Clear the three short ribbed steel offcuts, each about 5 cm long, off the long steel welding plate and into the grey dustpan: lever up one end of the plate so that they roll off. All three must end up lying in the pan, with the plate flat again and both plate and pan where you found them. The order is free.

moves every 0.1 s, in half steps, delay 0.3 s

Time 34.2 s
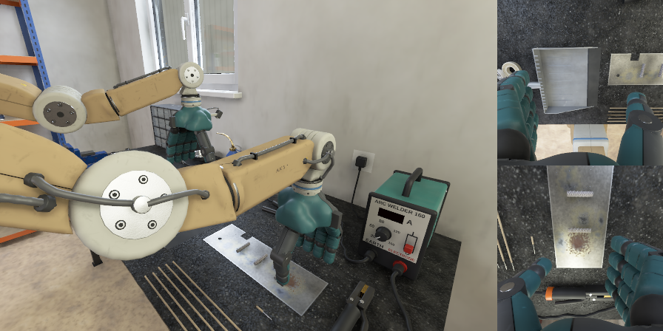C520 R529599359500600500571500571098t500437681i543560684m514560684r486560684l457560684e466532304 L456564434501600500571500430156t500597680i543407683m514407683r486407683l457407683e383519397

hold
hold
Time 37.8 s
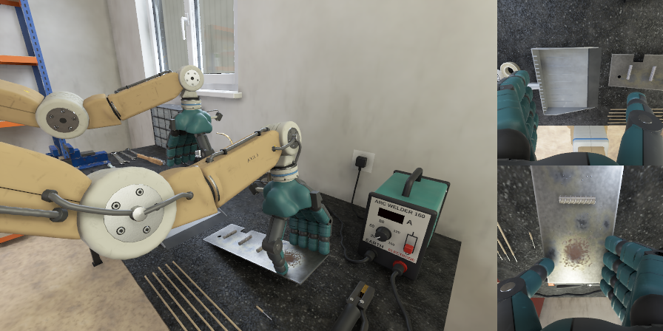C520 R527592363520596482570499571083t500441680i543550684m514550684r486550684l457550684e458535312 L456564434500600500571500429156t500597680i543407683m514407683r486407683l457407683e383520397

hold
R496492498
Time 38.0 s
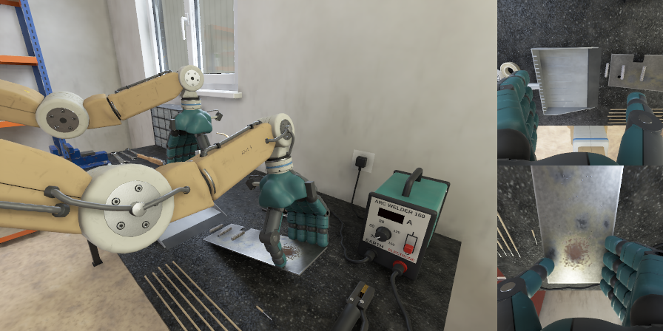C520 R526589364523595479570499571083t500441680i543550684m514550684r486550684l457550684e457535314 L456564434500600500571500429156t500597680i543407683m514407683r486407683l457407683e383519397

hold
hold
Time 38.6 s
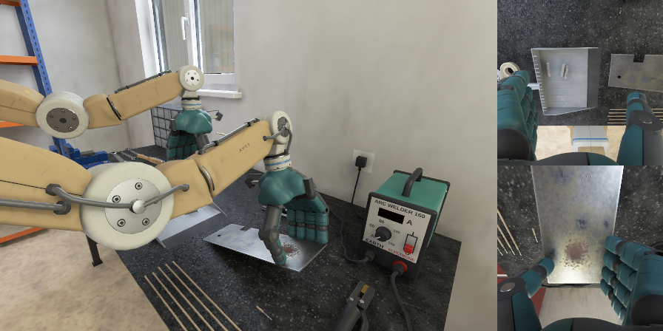C520 R527590364522595480570499571083t500441680i543550684m514550684r486550684l457550684e458534314 L456564434501600500571500429156t500597680i543407683m514407683r486407683l457407683e383520397

R508548484516500516500
R505548487516500516500
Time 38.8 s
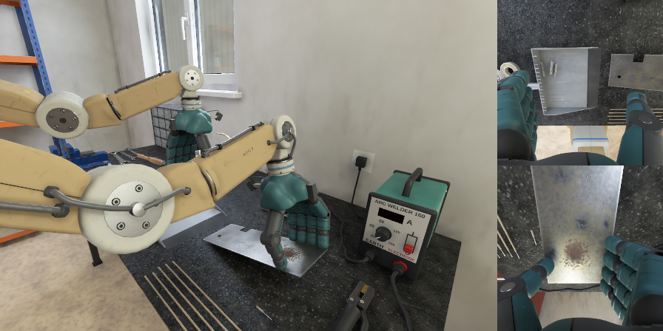C520 R528594362518597484570499571083t500441680i543550684m514550684r486550684l457550684e459534311 L456564434501600500571500429156t500597680i543407683m514407683r486407683l457407683e383520397

R502540489515500514500
R499532491511500512500
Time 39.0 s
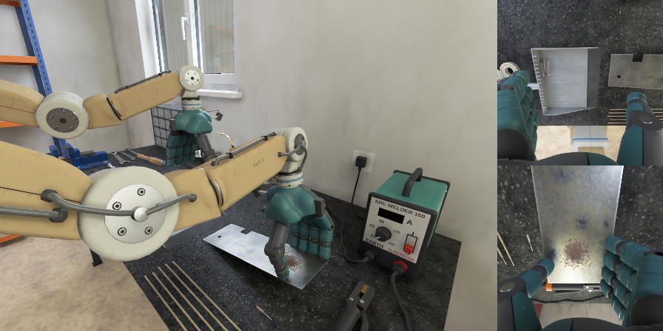C520 R529601361511599490570499571083t500441680i543550684m514550684r486550684l457550684e461534309 L456564434501600500571500430156t500597680i543407683m514407683r486407683l457407683e383520397

R497520495509500509500
R494510495506500505500
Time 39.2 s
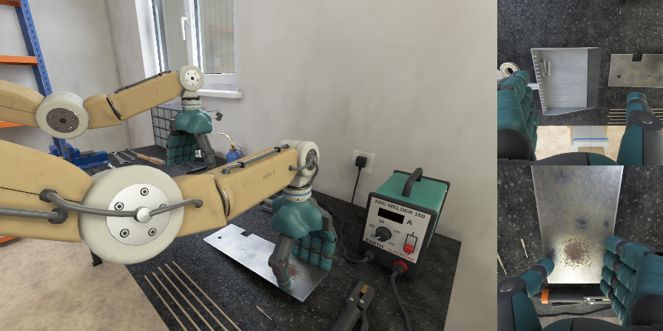C520 R530607360506600495570499571083t500441680i543551684m514551684r486551684l457551684e463533307 L456564434501600500571500430156t500597680i543407683m514407683r486407683l457407683e383520397

R491502494502500503500
R491496494502502503500
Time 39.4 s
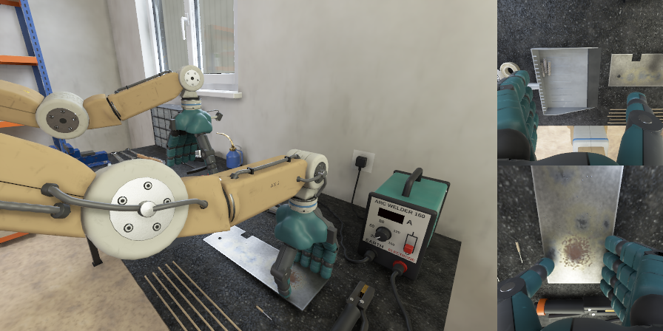C520 R531610360502600499570499571083t500441680i543551684m514551684r486551684l457551684e465531308 L456564434501600500571500429156t500597680i543407683m514407683r486407683l457407683e383520397

R491494494
hold
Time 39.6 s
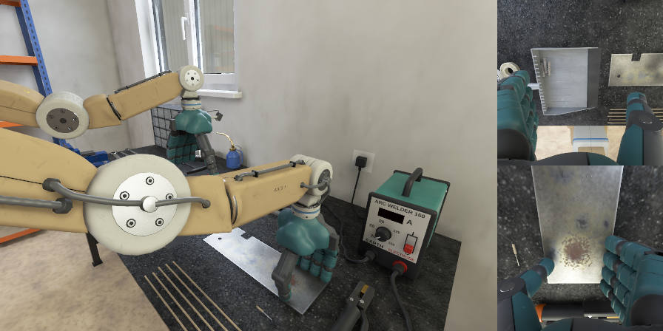C520 R531612360501600500570499571083t500441680i543550684m514550684r486550684l457550684e465530308 L456564434501600500571500429156t500597680i543407683m514407683r486407683l457407683e383520397

hold
R489496495t500521498i500493499m500493499r500493499l500493499
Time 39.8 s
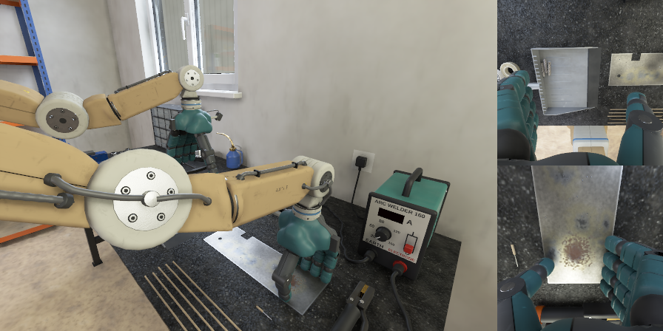C520 R531612360500600501570499571083t500441680i543550684m514550684r486550684l457550684e465529308 L456564434501600500571500429156t500597680i543407683m514407683r486407683l457407683e383520397

R489494495t500508502i500504501m500504501r500504501l500504501
R489490495t500486503i500520502m500520502r500520502l500520502
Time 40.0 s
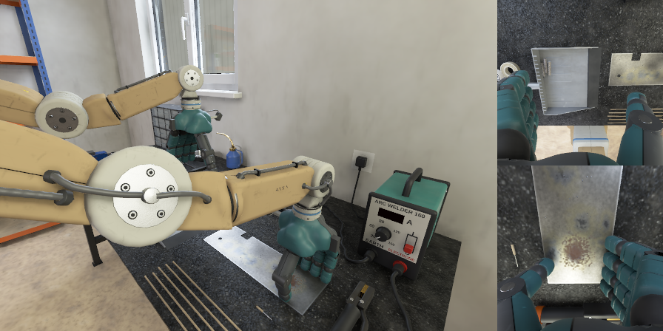C520 R531612360500600501570499571083t500441680i543550684m514550684r486550684l457550684e466529308 L456564434501600500571500430156t500597680i543407683m514407683r486407683l457407683e383519397

R491484494t500476501i500528500m500528500r500528500l500528500
R491470494500500500500t500468498i500523499m500523499r500523499l500523499
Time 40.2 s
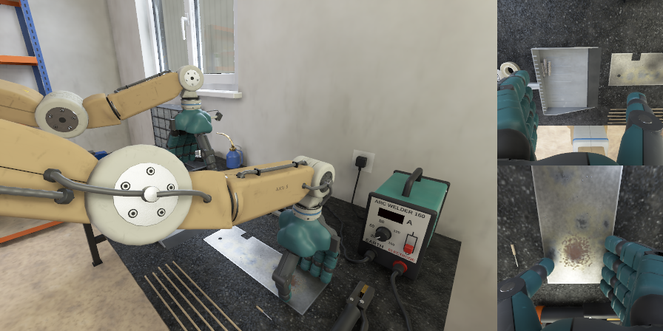C520 R531612360500600501570499571084t500442680i543551684m514551684r486551684l457551684e466528308 L456564434501600500571500429156t500597680i543407683m514407683r486407683l457407683e383519397

R487452492t500477497i500516498m500516498r500516498l500516498
R482432488t500487498i500510499m500510499r500510499l500510499
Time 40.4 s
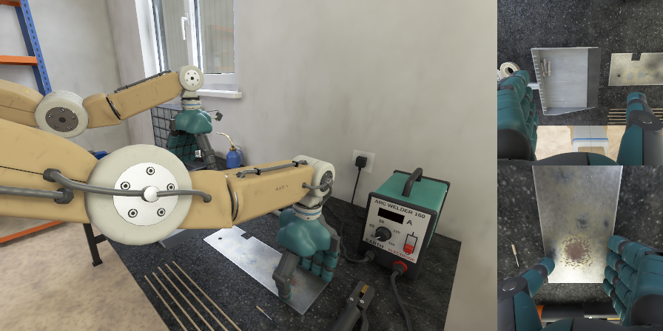C520 R531611360500600501571499571108t500434682i543567685m514567685r486567685l457567685e466529308 L456564434500600500571500429156t500597680i543407683m514407683r486407683l457407683e383519397

R477422485
R474422484t500498500
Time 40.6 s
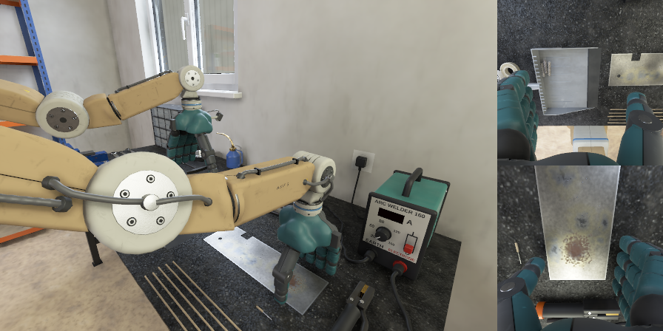C520 R530607360500600501570499571136t500417681i543579684m514579684r486579684l457579684e465531305 L456564434500600500571500429156t500597680i543407683m514407683r486407683l457407683e383519397

R474428484
R478444486
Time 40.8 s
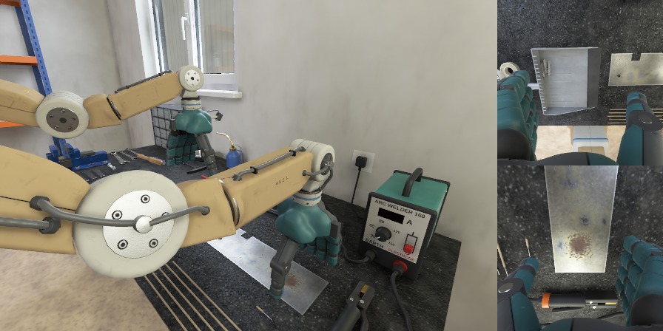C520 R528598358501600501570498571146t500413680i543584684m514584684r486584684l457584684e465535301 L456564434500600500571500429156t500597680i543407683m514407683r486407683l457407683e383519397

R485462489
R491480494
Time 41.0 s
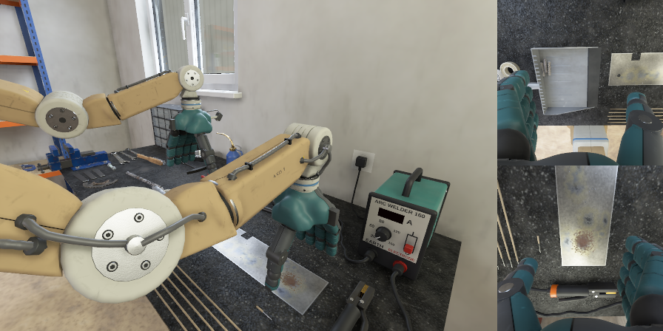C520 R526591356501600502570498571147t500412680i543585684m514585684r486585684l457585684e465537298 L456564434500600500571500429156t500597680i543407683m514407683r486407683l457407683e383519397

hold
hold
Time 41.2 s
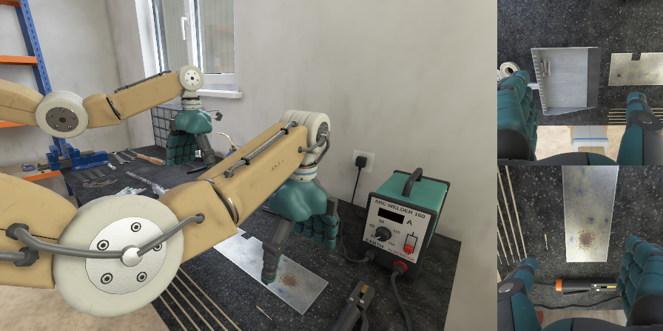C520 R525587355501600501571498571147t500412680i543585683m514585683r486585683l457585683e466537297 L456564434500600500571500429156t500597680i543407683m514407683r486407683l457407683e383519397

hold
hold
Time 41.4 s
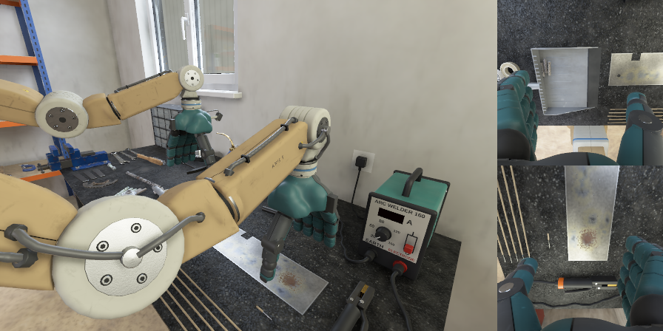C520 R524586355500600501571499571147t500412680i543585683m514585683r486585683l457585683e466537297 L456564434501600500571500429156t500597680i543407683m514407683r486407683l457407683e383519397

R493494497
R492492499
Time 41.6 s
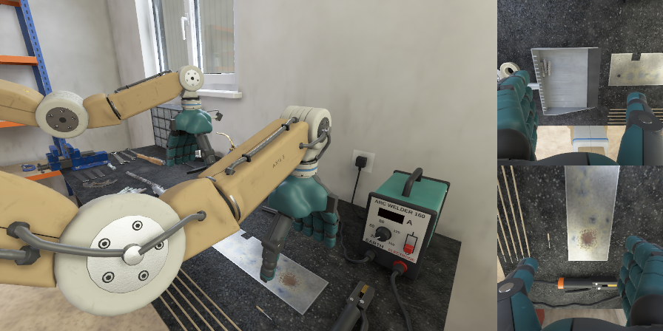C520 R524586355500600501571499571147t500412680i543585683m514585683r486585683l457585683e466536297 L456564434501600500571500429156t500597680i543407683m514407683r486407683l457407683e383519397

hold
R494494499
hold
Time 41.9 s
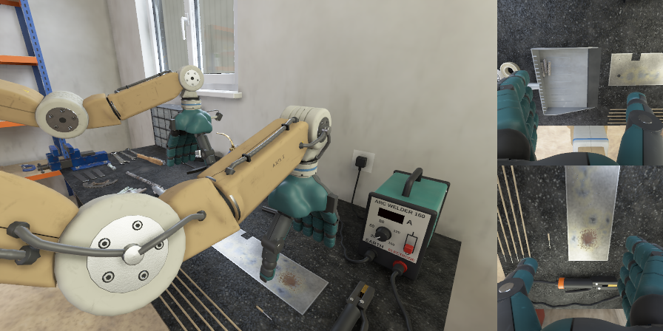C520 R524586355500600501570499571147t500412680i543585683m514585683r486585683l457585683e466537297 L456564434501600500571500429156t500597680i543407683m514407683r486407683l457407683e383519397

hold
hold
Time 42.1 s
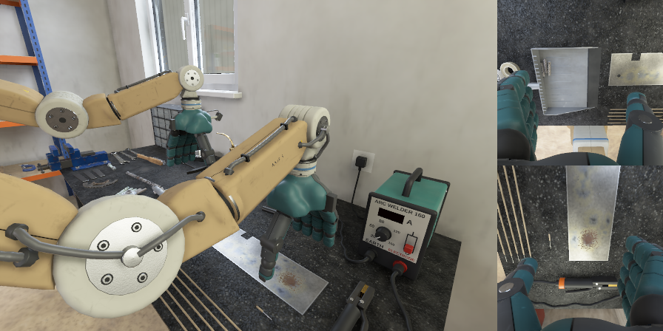C520 R524586355500600501571499571147t500412680i543585683m514585683r486585683l457585683e466537297 L456564434501600500571500429156t500597680i543407683m514407683r486407683l457407683e383519397

hold
hold
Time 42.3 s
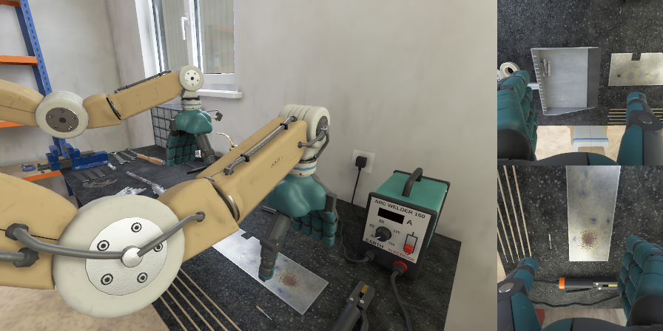C520 R524586355500600501571499571147t500412680i543585683m514585683r486585683l457585683e466537297 L456564434501600500571500429156t500597680i543407683m514407683r486407683l457407683e383519397

hold
hold
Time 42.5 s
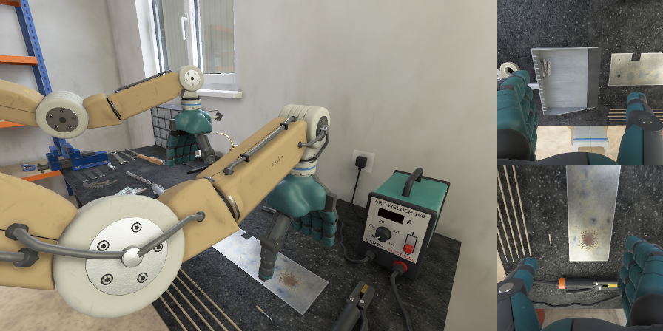C520 R524586355500600501571499571147t500412680i543585683m514585683r486585683l457585683e466537297 L456564434501600500571500429156t500597680i543407683m514407683r486407683l457407683e383519397

hold
hold
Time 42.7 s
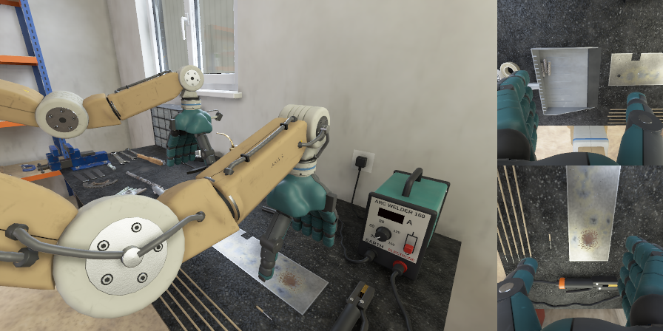C520 R524586355500600501571499571147t500412680i543585683m514585683r486585683l457585683e466537297 L456564434501600500571500429156t500597680i543407683m514407683r486407683l457407683e383519397

done
